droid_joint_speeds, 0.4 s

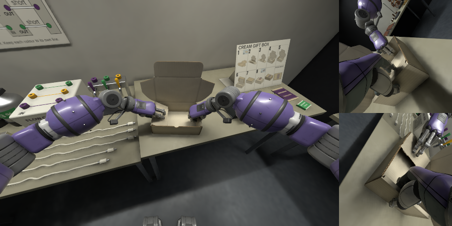R joints 78 47 -69 96 73 -55 -48, 520 -147 36, 27 -18 -94, 10 98 -16, 3, tips 14 34 126, 23 52 121, 7 53 120, -11 43 53. L joints 71 46 -61 96 89 -46 -66, 518 88 66, 35 -15 -93, 3 99 -15, 48, tips 15 -42 122, 24 -103 125, 4 -107 126, -9 -30 78. Torso joints 443. Base. Head 0 50. Camera 155 1 523, 65 0 -76, 0 -100 0

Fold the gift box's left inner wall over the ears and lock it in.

[0.00, 0.00, 0.00, 0.00, 0.00, 0.00, 0.00, 1.00, 0.000, 0.000, 0.000, 0.000, 0.000, 0.000, 0.000, 0.000, 0.000, 0.000, 0.000, 0.000, 0.08, -0.05, -0.10, 0.04, -0.28, -0.08, 0.24, 0.68, 0.000, 0.000, 0.000, 0.000, 0.000, 0.000, 0.000, 0.000, 0.000, 0.000, 0.000, 0.000, 0.000, 0.000, 0.000, 0.000, 0.00, 0.00]
